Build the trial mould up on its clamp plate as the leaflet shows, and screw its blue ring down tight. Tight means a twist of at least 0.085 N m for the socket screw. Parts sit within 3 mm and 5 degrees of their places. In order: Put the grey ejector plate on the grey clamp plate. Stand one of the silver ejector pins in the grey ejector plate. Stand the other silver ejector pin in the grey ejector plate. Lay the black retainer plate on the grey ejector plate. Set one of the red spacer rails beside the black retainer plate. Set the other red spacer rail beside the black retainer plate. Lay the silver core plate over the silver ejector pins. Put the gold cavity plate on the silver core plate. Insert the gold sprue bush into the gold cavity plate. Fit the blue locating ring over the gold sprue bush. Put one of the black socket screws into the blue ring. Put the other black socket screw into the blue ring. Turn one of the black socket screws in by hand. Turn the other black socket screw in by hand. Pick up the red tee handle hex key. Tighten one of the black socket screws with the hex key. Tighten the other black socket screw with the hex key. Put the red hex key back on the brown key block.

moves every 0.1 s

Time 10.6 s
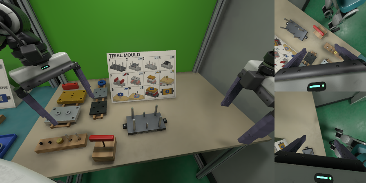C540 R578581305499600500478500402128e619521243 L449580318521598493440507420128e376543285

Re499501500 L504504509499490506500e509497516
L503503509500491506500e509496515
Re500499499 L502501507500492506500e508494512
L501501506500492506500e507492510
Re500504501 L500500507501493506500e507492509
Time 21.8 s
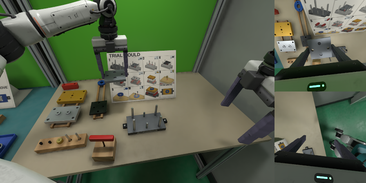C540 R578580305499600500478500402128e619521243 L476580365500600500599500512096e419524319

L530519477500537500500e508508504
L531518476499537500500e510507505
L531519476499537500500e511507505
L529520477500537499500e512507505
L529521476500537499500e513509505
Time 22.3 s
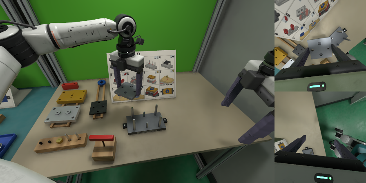C540 R578580305500600500478500402128e619521243 L493591353501600500583500444096e424528322

L529519476500537500500e516508505
L528518476500536500500e518508505
L526517477500534500500e518508505
L524515480500531500500e517507504
L519512484500525500500e515505503
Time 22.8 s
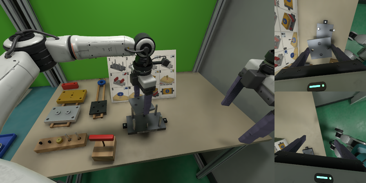C540 R578580305500600500478500402128e619521243 L508602341500600500532500405096e434533325

L514508488499517500500e511504502
L510504492499511499500e508502501
L507502495500508500500
L504500496500505500500
L503498498500503500500
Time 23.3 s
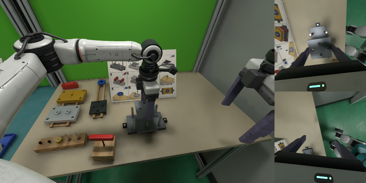C540 R578579305499600500478500402128e619521243 L512605338500600499515499401096e438534325

hold
hold
L500503500
L500509501
L500516501
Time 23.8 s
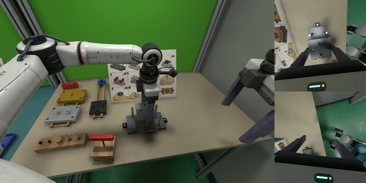C540 R578579305499600500478500402128e619521243 L512608338500600499514499401096e438535326

L501519501
L501519500
L501515499
L500510499
L500506499
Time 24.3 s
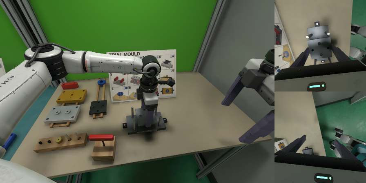C540 R578579305499600500478500402128e619521243 L513618338500600499514499401096e439540326

L500505499
L500507499
L500512500
L500514500
L501512500
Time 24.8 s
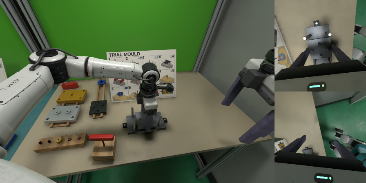C540 R578579305499600500478500402128e619521243 L513625338500600499514499401096e440544326

L501509500
L501505500
L502501500
L500503500
L499502500500500500500
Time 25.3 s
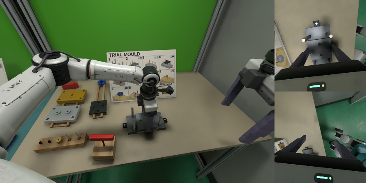C540 R578579305499600500478500402128e619521243 L513627338500600499514499401096e440545326

hold
hold
L500498500
hold
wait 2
L500502500500500500514
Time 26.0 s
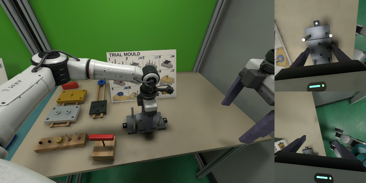C540 R578579305499600500478500402128e619521243 L513627338500600499514499401096e440545326

L500502500500500500512
hold
hold
hold
L500495499
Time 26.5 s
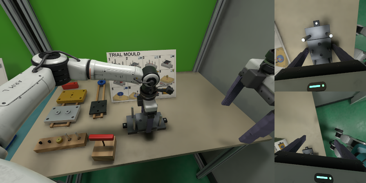C540 R578579305499600500478500402128e619521243 L513627338500600499514499401108e440545326

L499488499
L499473500
L500460499
L500458499
L499464499500499500494
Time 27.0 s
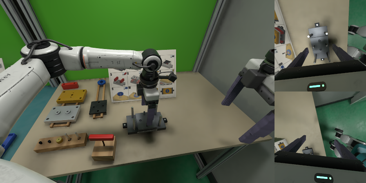C540 R578579305499600500478500402128e619521243 L513610338501600500515500401108e439538326

L491472497500498500500
L481479494500496500483
L468485490500494500500
L456489488499492500488
L450493486499490501500
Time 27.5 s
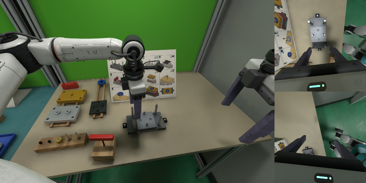C540 R578579305499600500478500402128e619521243 L497600333501600500525500403079e425534323

L449496484499489501488
L449497483499490501500e450499478
L448497483500490500489
L448498483500490501500
L448497484499490501488
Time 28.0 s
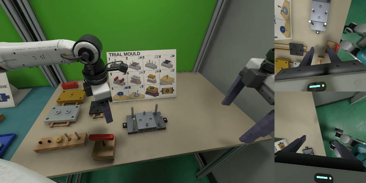C540 R578579305499600500478500402128e619521243 L469598324501600501543500410046e398534310

L449498484499490501500
L449500484499490501489
L451503484499490501500
L454507485499491501496
L464513488499493501500
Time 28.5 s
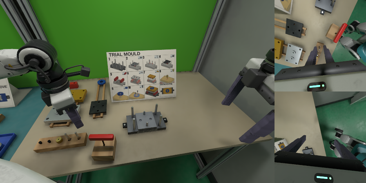C540 R578579305499600500478500402128e619521243 L443600316501600500559500419029e376541287

L475517491499495501500
L486516495500497501500
L493513499
L498509501500499500500
L500507500
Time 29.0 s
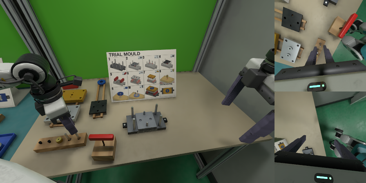C540 R578579305499600500478500402128e619520243 L437607314501600500562499422029e372544277

L501504500
hold
L500500500
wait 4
L500500501
hold
hold
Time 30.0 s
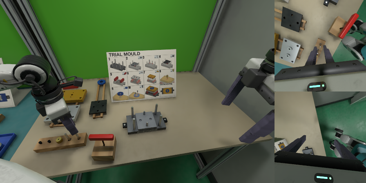C540 R578579305500600500478500402128e619520243 L437607315501600500562500422029e372544278

hold
L500507500
L499514499
L499518499
L499519500
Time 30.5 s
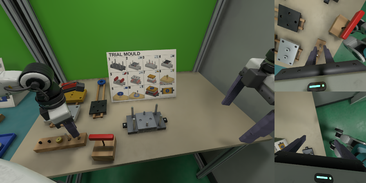C540 R578579305499600500478500402128e619520243 L437614314501600500562500422029e372544277

L500517500
L500512500
L500507500
L500505500
hold
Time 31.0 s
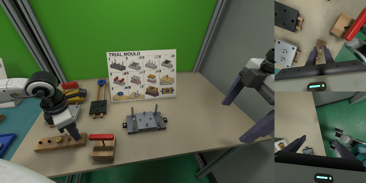C540 R578579305499600500478500402128e619520243 L437619314501600500562500422029e372545277

hold
L500500500500500500471
hold
hold
hold
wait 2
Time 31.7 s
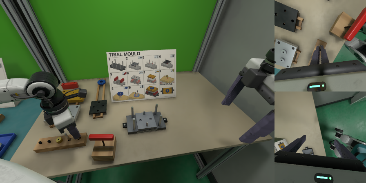C540 R578579305499600500478500402128e619520243 L437619314501600500562500422007e372545277

hold
hold
L500492500
L501482501
L506469502500501500500
L513460503500503500500
